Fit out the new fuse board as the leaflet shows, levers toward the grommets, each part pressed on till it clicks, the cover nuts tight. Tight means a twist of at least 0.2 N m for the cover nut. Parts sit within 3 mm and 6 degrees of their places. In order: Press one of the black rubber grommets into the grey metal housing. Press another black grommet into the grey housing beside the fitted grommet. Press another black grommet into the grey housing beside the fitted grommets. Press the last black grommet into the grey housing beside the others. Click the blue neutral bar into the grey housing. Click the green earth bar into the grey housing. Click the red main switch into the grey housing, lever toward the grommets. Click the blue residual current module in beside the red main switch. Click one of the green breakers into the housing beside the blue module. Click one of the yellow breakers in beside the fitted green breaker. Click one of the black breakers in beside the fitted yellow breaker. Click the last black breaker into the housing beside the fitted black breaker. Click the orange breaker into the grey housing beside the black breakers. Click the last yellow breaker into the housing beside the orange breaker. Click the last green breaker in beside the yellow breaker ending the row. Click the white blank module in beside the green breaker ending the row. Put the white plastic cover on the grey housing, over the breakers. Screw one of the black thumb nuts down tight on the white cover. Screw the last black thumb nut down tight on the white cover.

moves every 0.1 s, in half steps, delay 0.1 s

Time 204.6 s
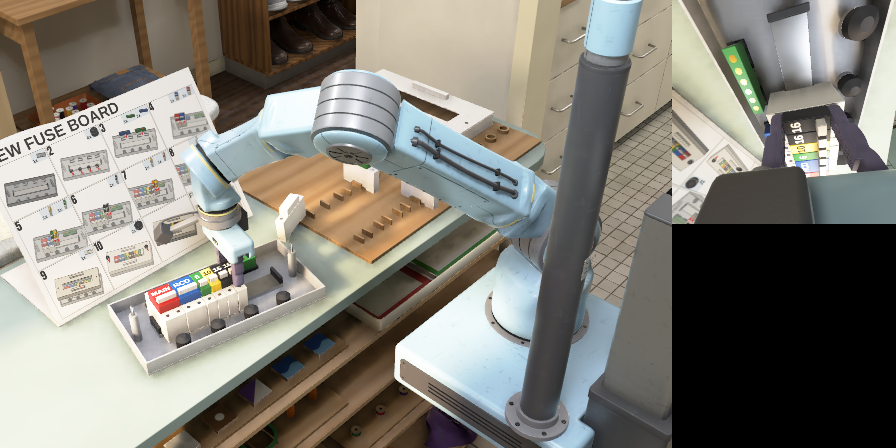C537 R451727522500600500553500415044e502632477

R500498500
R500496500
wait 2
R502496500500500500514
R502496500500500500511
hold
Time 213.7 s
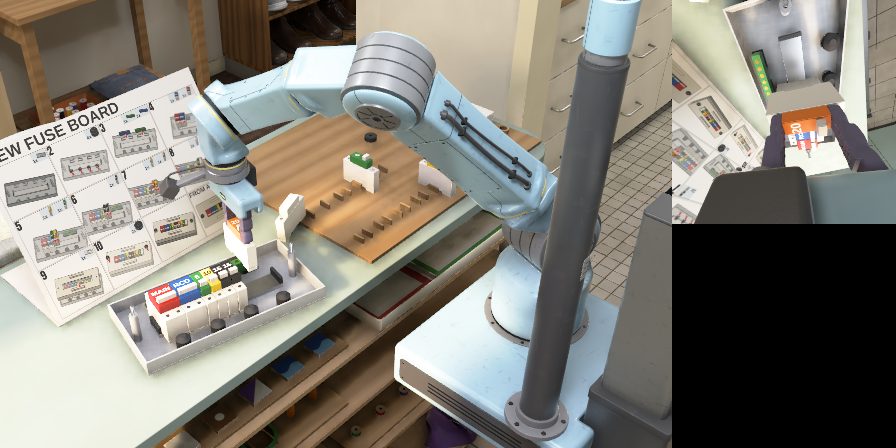C537 R455707525500600500553500415044e512622479

R496562498
R498554498
R498550498
R500544498
R502532498
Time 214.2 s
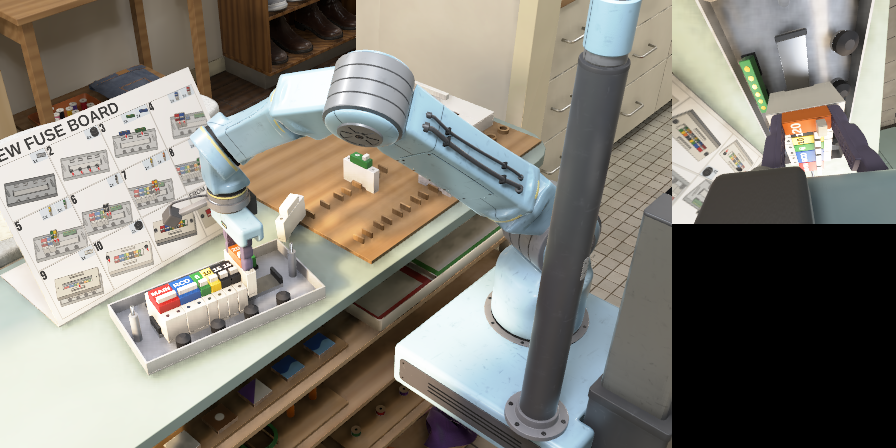C537 R454722524500600499553500415044e506628479

R500520500
R500518502
R500518500
hold
R502518500
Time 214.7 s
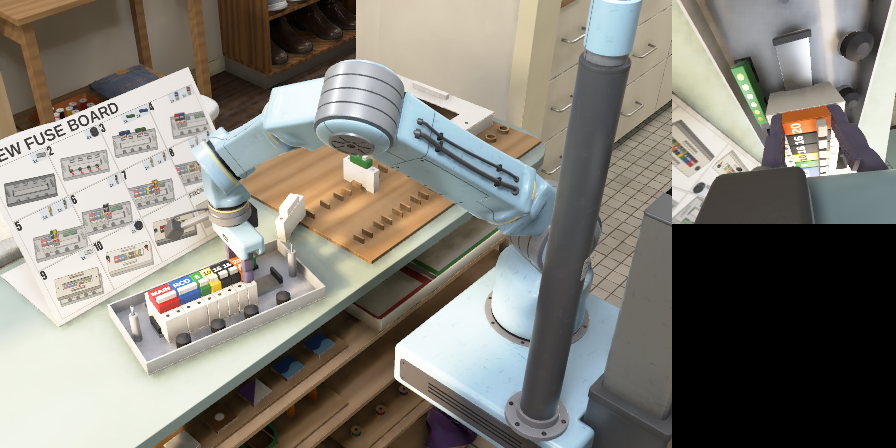C537 R454727524500600500553500415044e503630479

hold
hold
R500508500
R500498500
R500496500
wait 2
R500496500500500502514
R500496500500500502511
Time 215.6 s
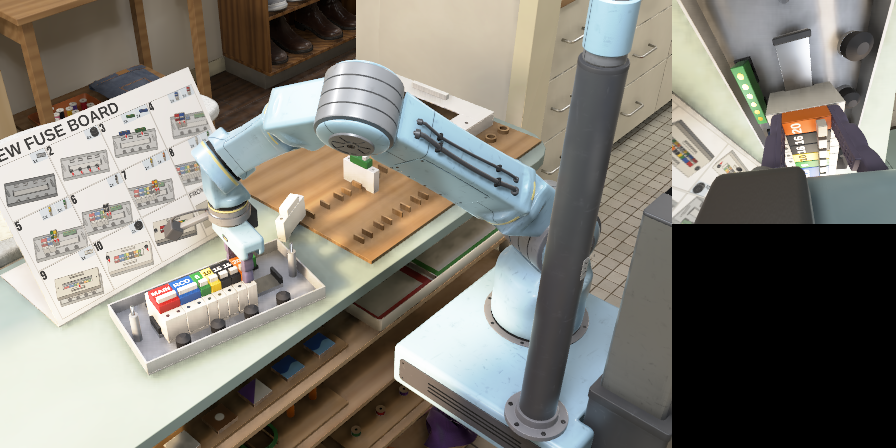C537 R454727524500600500553500415044e503630479

hold
R502500500
R500502500
R500502502
R498488502
R498466502
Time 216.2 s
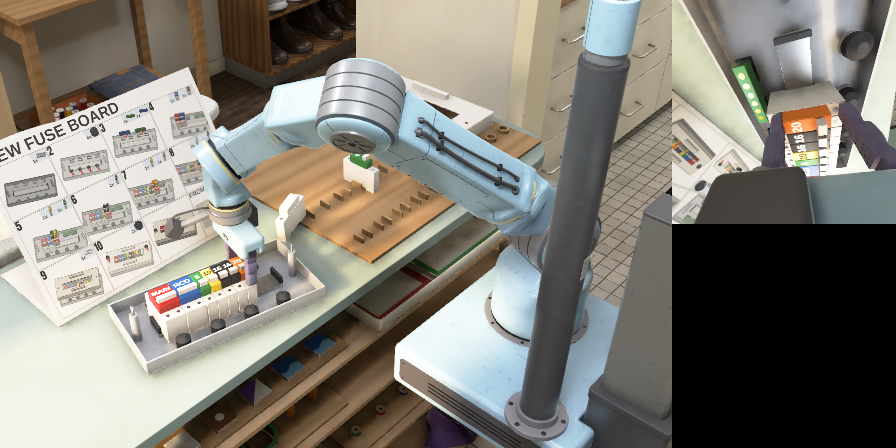C537 R454726524499600500553500415055e504630479

R512452511
R533452530500498500500
R554464549500496500505
R569480561500494498500
R575492568500494498500
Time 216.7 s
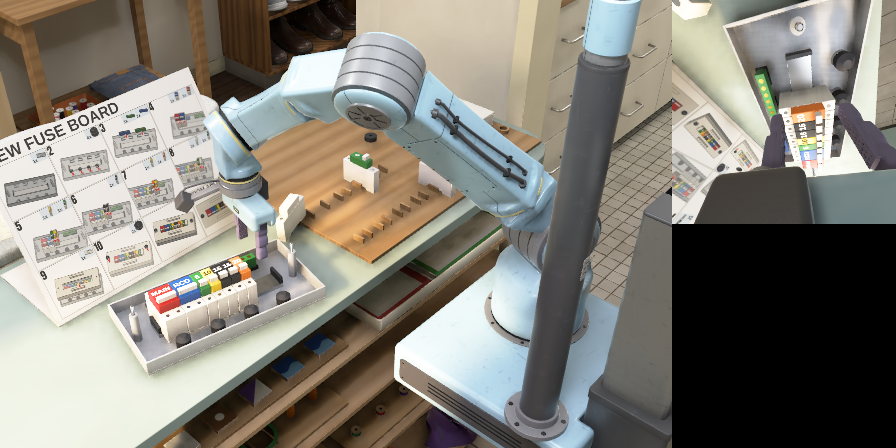C537 R461716530499600500555500416055e510622483

R579498570500494500500
R579500570500494500500e522476545
R579500568500494498500e518480545
R579500568500494498500e520482549
R581500572500494500500
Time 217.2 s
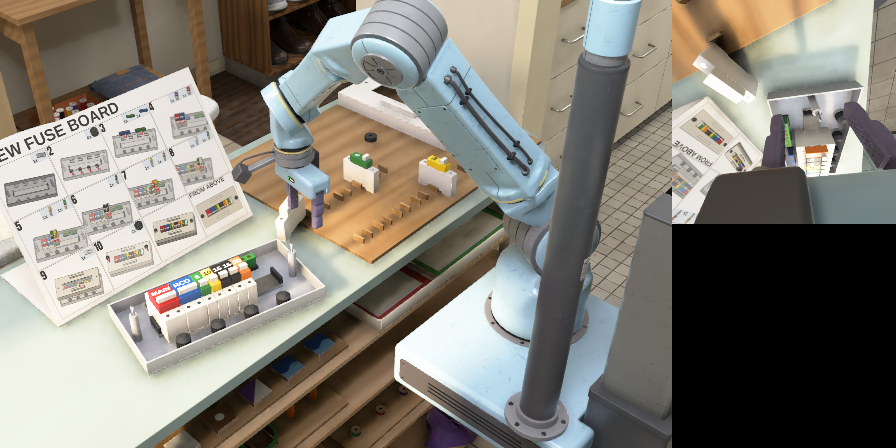C537 R482715549499600499560500420060e517614496

R577500570500494500500
R577500570502494498500
R579500568502494498500
R579500568500494500500
R579500568500494500500
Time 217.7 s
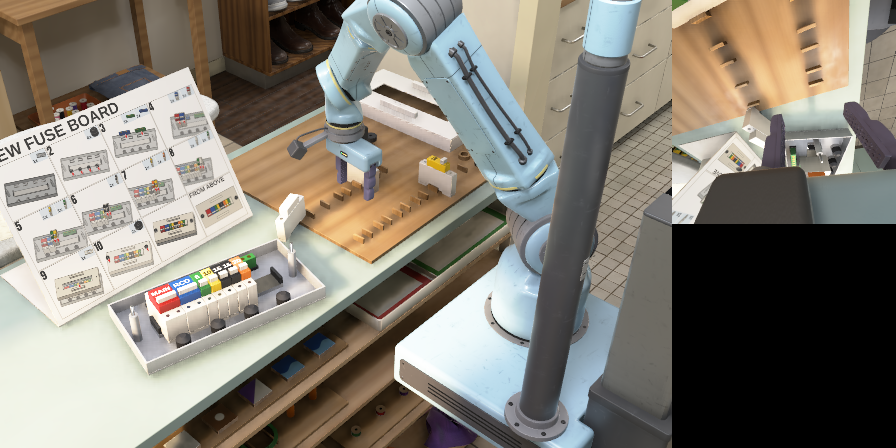C537 R503715568500600500565500424060e523610511

R579500570500494498500
R579500568500494498500
R579500570500494500500
R579500568500494500500
R579500568500494500500e515508557
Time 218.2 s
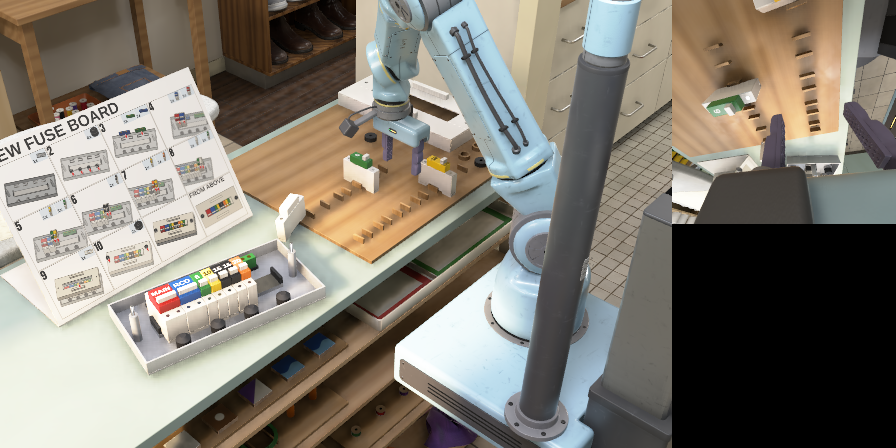C537 R522715585500600499569500428060e529609528

R567500559502494500500
R554500547502496498500
R535500530500498498500
hold
R504500502
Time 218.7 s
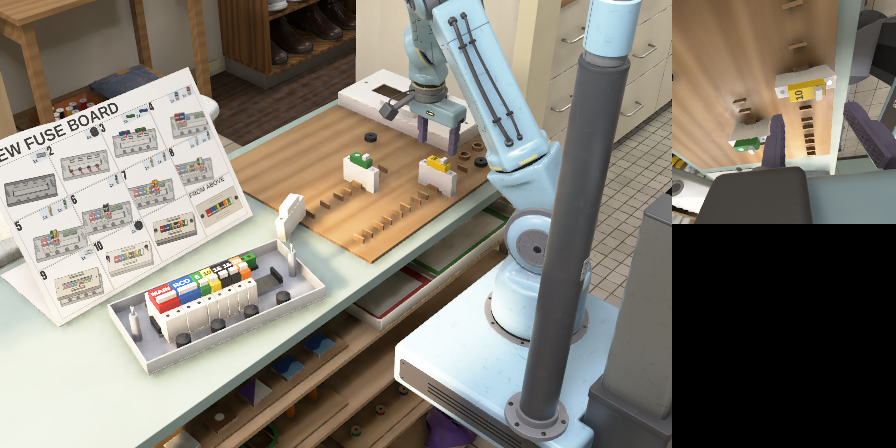C537 R541715601500600500573500431060e533611540

hold
R500500500
hold
hold
R502520500
R506538498
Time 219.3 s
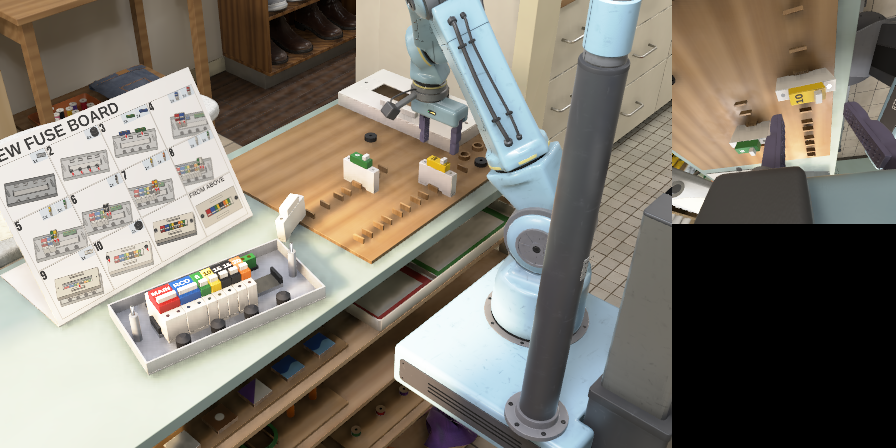C537 R541715601500600500573500431060e533612540

R506542498
R506534496
R504530496
R504526496
R502516498
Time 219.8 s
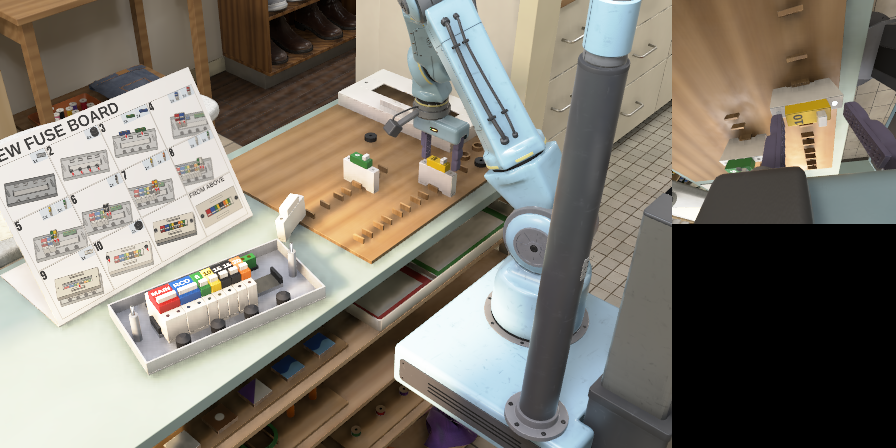C537 R542725600500600500573500431060e531615546

hold
hold
R500500500500500502460
R500500500500500502460
R500500500500500500460
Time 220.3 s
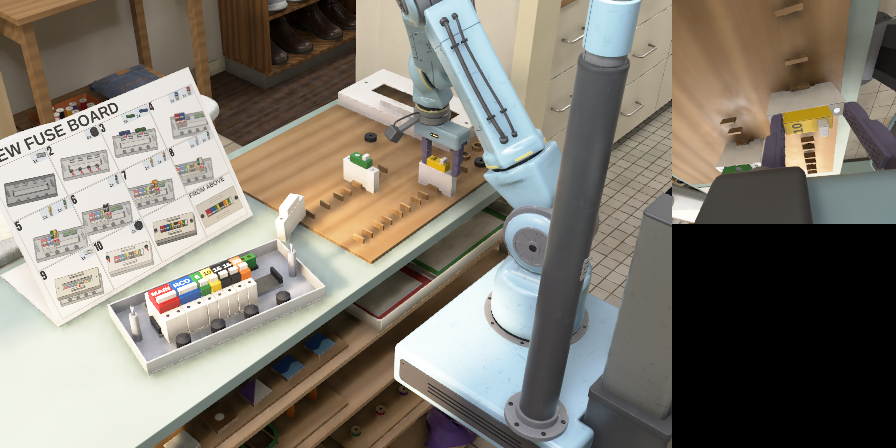C537 R543727600500600500573500431057e531616547

R500500500500500500460
R500500500500500500490
R500500500500500500490
R500500500500500500490
hold
hold
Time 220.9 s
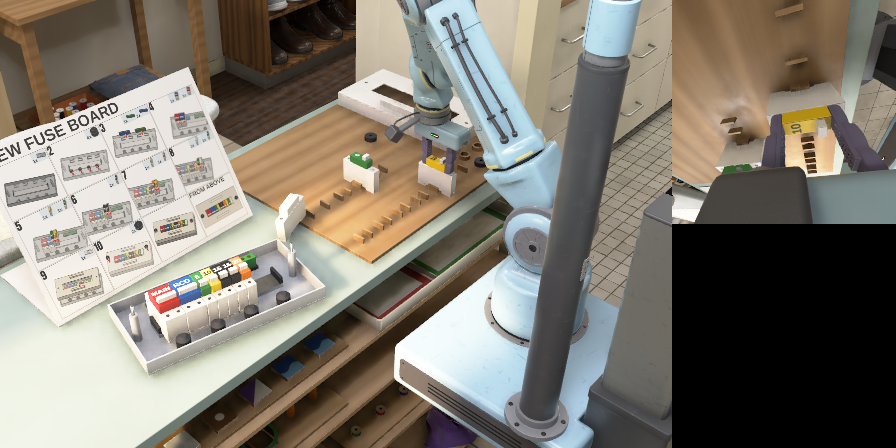C537 R543727600499600500573500431044e531616548

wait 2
R498474500
R498446500
R496420496
R486410489500502500500
R461422468500504500500
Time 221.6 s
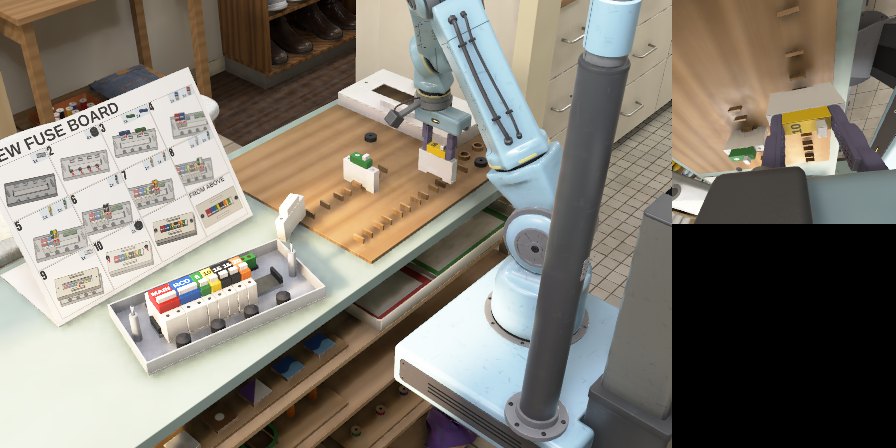C537 R542717600499600500573500431044e534611541

R438450447500506498500
R421472434500506498500
R419486432500506500500
R419492430500506502500e489494441
R419498430500506502500
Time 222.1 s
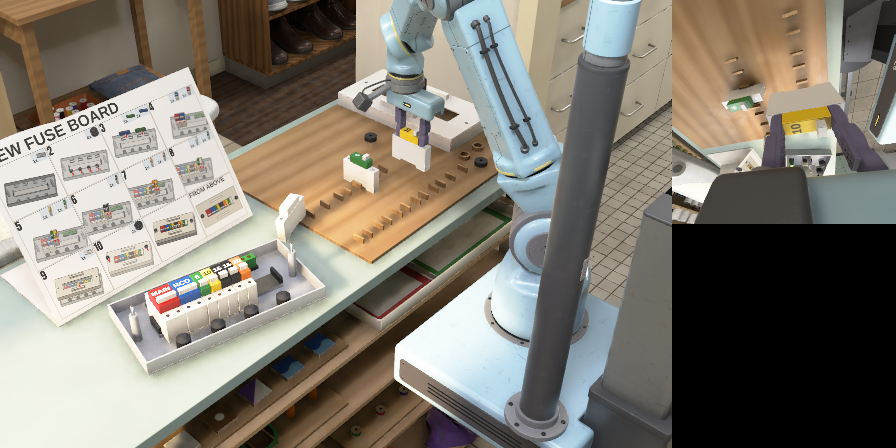C537 R526704586500600500569500428044e536604522

R419500430498506500500
R419500430498506500500
R417500430500506500500
R421500430500506500500
R421500430498506502500
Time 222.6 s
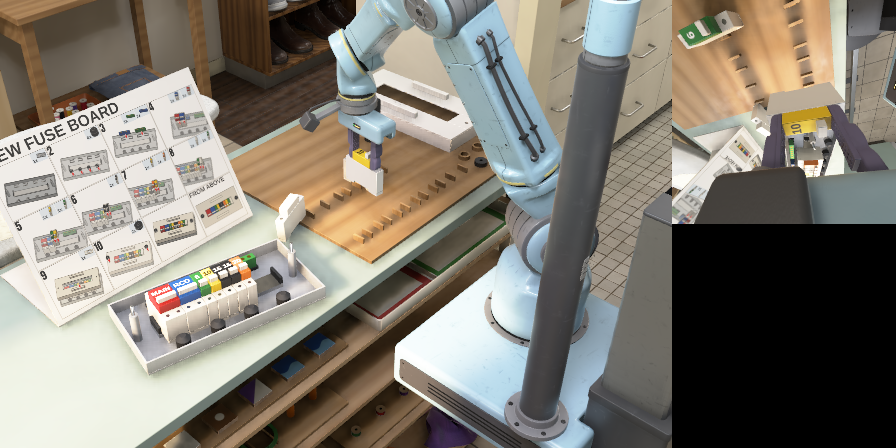C537 R504704567500600500564500423044e532605508

R419500430500506502500
R419500430500506500500
R421500430500506500500
R421500430498506502500
R419500428498506502500e468528452
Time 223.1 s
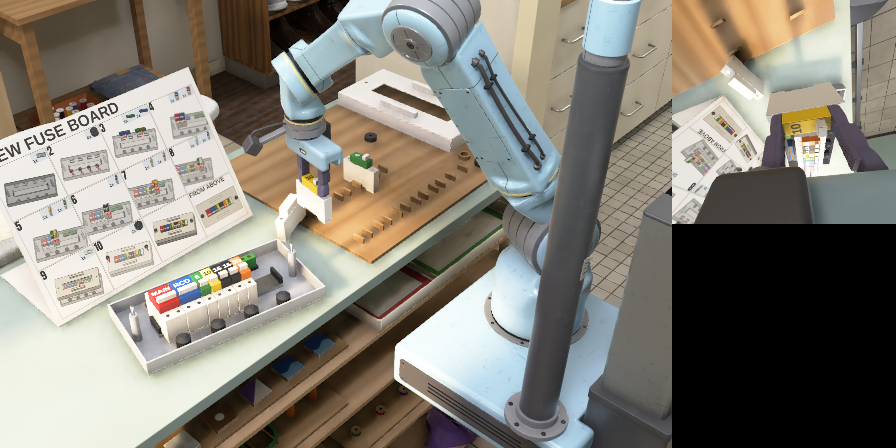C537 R483704548500600500559500419044e525609495

R423502432500508500500
R423502432500506500500
R437506445500504500500
R452510458498504502500
R473516477
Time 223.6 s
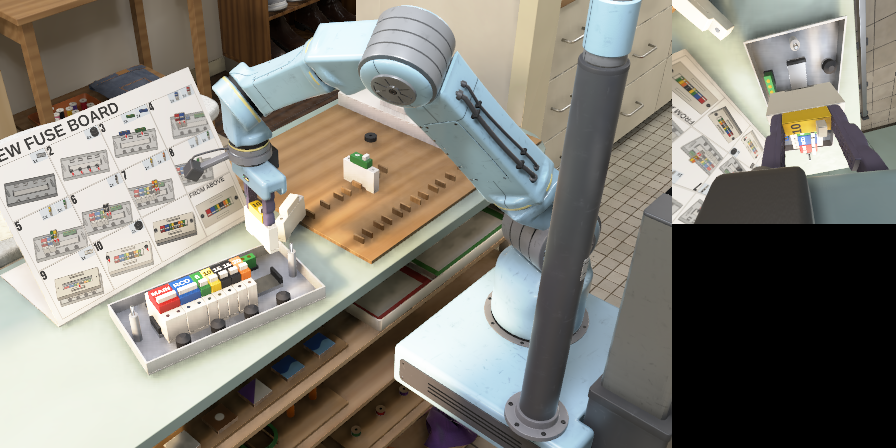C537 R462704530500600500554500416044e517617483

R492518494500500500500
R500514500
hold
hold
hold
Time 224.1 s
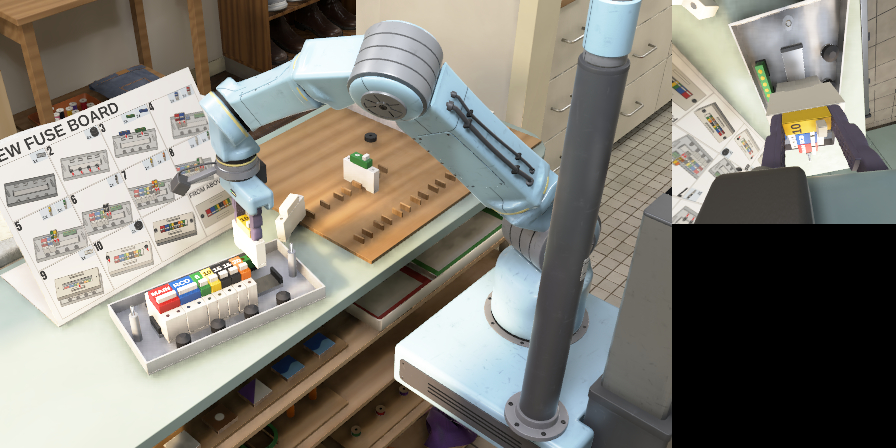C537 R459708527500600500553500415044e514619482

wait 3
R500526500
R498552500
R496562500
R498556498
R500548498
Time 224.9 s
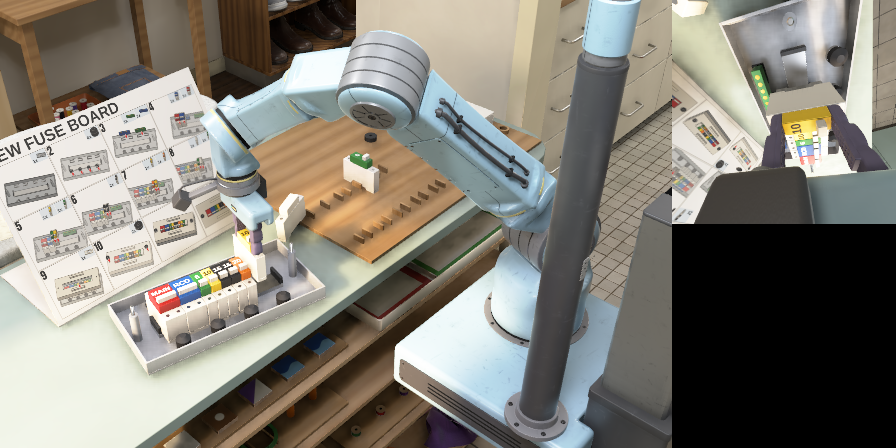C537 R458717527500600500553500415044e510623482

R500540498
R502532500
R500522500
R500518500
R500516500
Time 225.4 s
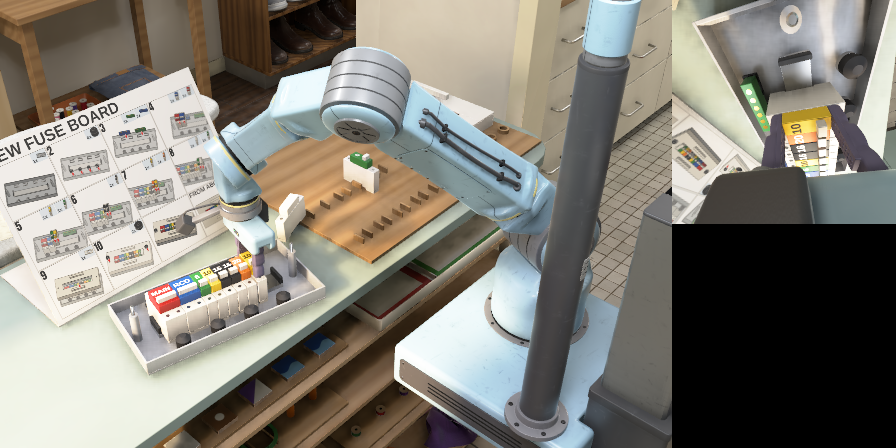C537 R458727527499600500553500415044e505628482

R502516500
hold
hold
R500506500
R500498500
R500496500
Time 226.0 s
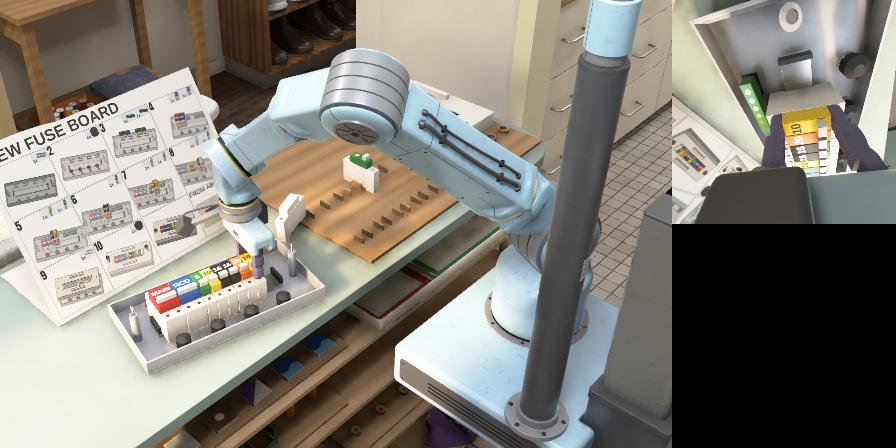C537 R458727527500600500553500415044e505628482

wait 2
R500496500500500500514
R500496500500500500511
hold
R500500500
hold
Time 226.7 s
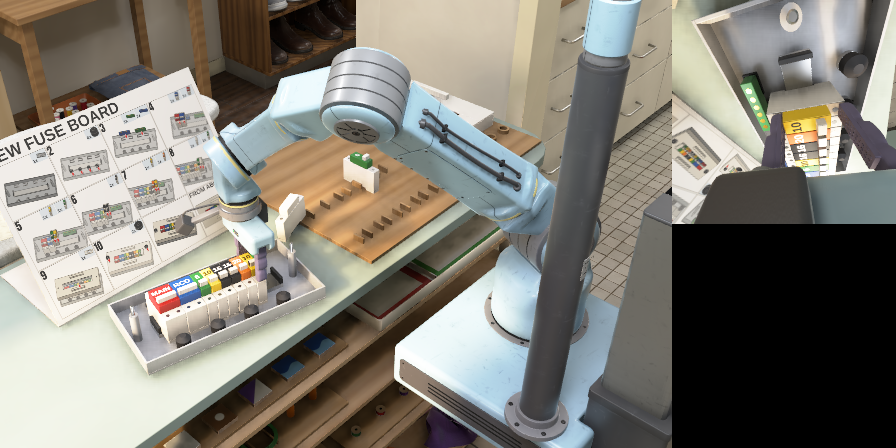C537 R458726527499600500553500415055e505628482

R500500502
R498488504
R498466502
R507452512
R522452535500496500500
R535466562500494500505
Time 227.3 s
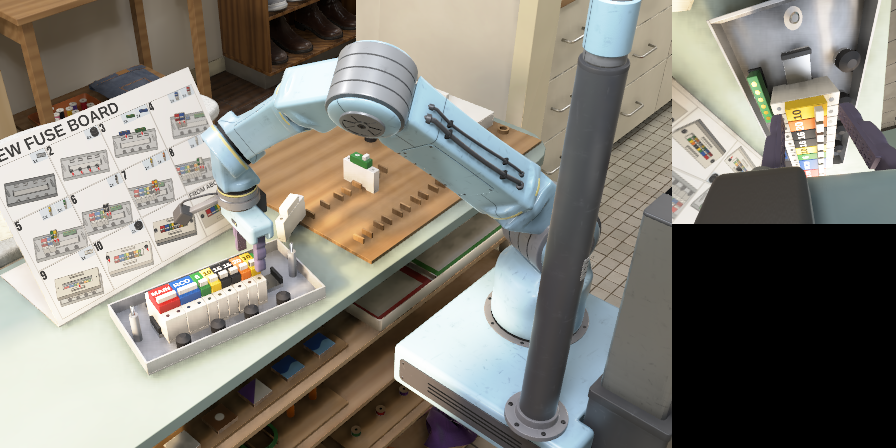C537 R458720528499600500554500416055e508625482

R544482576500494500500
R550492584500494500500
R554496591500492500500
R552500589500492500500
R552500589500492498500e499496556
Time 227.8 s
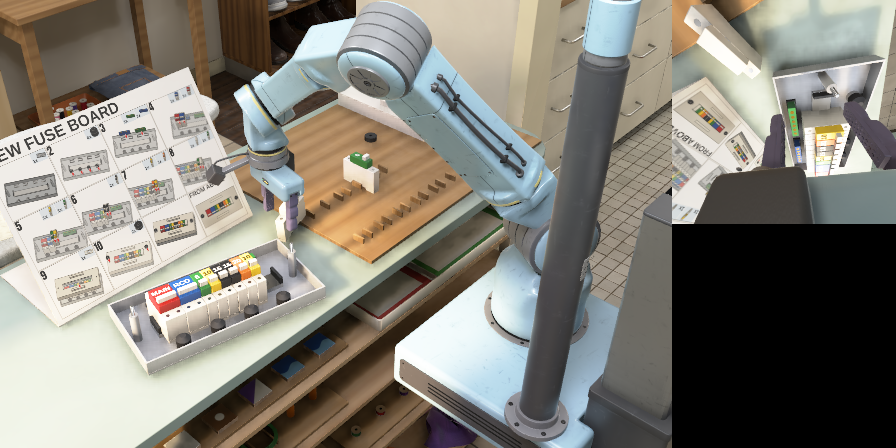C537 R471715548499600499559500419060e512618496

R554500591500492498500e499498558
R554500589500492500500e503498560
R552500587500492500500
R552500587500492500500
R552502591502492500500
